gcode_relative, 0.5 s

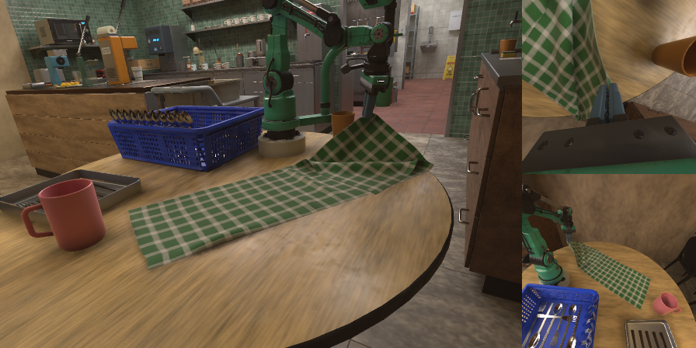R 186 171 126, -18 -4 -98, -97 17 17, 2. Camera 868 -243 278, -91 18 -36, 22 97 -8

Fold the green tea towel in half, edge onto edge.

G91 G1 X-53.3 Y23.8 Z-59.4 A3.7 B4.2 C18.1 S4.2
